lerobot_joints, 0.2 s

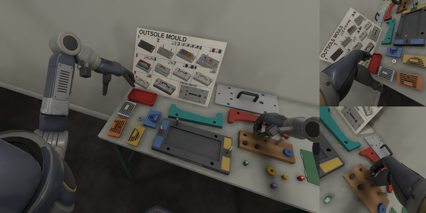R joints 55 44 -63 93 45 -74 -6, 540 -236 58, 0 0 -100, 92 39 0, 3, tips 15 40 125, 24 57 125, 6 58 126, -10 40 63, -21 39 57. L joints 58 52 -36 89 66 -103 -40, 485 340 164, 0 0 -100, -71 70 0, 96, tips 15 12 123, 21 -106 124, 4 -106 125, -13 -107 122, -28 -104 102. Torso joints 571. Base. Camera 106 27 607, 60 22 -77, 34 -94 0
{"right_j1.pos": 55.5, "right_j2.pos": 43.5, "right_j3.pos": -63.1, "right_j4.pos": 93.0, "right_j5.pos": 45.0, "right_j6.pos": -73.8, "right_j7.pos": -6.3, "right_grip.pos": 3, "right_thumb_x.pos": 15.2, "right_thumb_y.pos": 39.8, "right_thumb_z.pos": 124.7, "right_index_x.pos": 24.4, "right_index_y.pos": 57.2, "right_index_z.pos": 125.3, "right_middle_x.pos": 6.1, "right_middle_y.pos": 58.0, "right_middle_z.pos": 125.7, "right_ring_x.pos": -10.0, "right_ring_y.pos": 40.2, "right_ring_z.pos": 62.9, "right_little_x.pos": -20.9, "right_little_y.pos": 38.9, "right_little_z.pos": 56.7, "left_j1.pos": 57.9, "left_j2.pos": 51.6, "left_j3.pos": -36.1, "left_j4.pos": 89.1, "left_j5.pos": 66.0, "left_j6.pos": -102.8, "left_j7.pos": -40.2, "left_grip.pos": 100, "left_thumb_x.pos": 15.0, "left_thumb_y.pos": 12.0, "left_thumb_z.pos": 123.1, "left_index_x.pos": 21.1, "left_index_y.pos": -105.7, "left_index_z.pos": 124.2, "left_middle_x.pos": 4.0, "left_middle_y.pos": -106.2, "left_middle_z.pos": 125.3, "left_ring_x.pos": -12.5, "left_ring_y.pos": -106.9, "left_ring_z.pos": 121.5, "left_little_x.pos": -28.1, "left_little_y.pos": -104.4, "left_little_z.pos": 102.2, "t1.pos": 570.9, "forward.pos": 0.0, "left.pos": 0.0, "turn_left.pos": 0.0}

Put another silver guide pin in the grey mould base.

{"right_j1.pos": 55.4, "right_j2.pos": 43.5, "right_j3.pos": -63.1, "right_j4.pos": 93.0, "right_j5.pos": 45.0, "right_j6.pos": -73.7, "right_j7.pos": -6.3, "right_grip.pos": 0, "right_thumb_x.pos": 15.9, "right_thumb_y.pos": 49.3, "right_thumb_z.pos": 121.7, "right_index_x.pos": 23.3, "right_index_y.pos": 53.0, "right_index_z.pos": 123.8, "right_middle_x.pos": 6.0, "right_middle_y.pos": 53.0, "right_middle_z.pos": 123.7, "right_ring_x.pos": -10.0, "right_ring_y.pos": 40.2, "right_ring_z.pos": 60.5, "right_little_x.pos": -20.0, "right_little_y.pos": 39.9, "right_little_z.pos": 54.4, "left_j1.pos": 57.9, "left_j2.pos": 51.6, "left_j3.pos": -36.1, "left_j4.pos": 89.1, "left_j5.pos": 66.0, "left_j6.pos": -102.8, "left_j7.pos": -40.2, "left_grip.pos": 100, "left_thumb_x.pos": 15.0, "left_thumb_y.pos": 12.0, "left_thumb_z.pos": 123.1, "left_index_x.pos": 21.1, "left_index_y.pos": -105.7, "left_index_z.pos": 124.2, "left_middle_x.pos": 4.0, "left_middle_y.pos": -106.2, "left_middle_z.pos": 125.3, "left_ring_x.pos": -12.5, "left_ring_y.pos": -106.9, "left_ring_z.pos": 121.5, "left_little_x.pos": -28.1, "left_little_y.pos": -104.4, "left_little_z.pos": 102.2, "t1.pos": 570.9, "forward.pos": 0.0, "left.pos": 0.0, "turn_left.pos": 0.0}
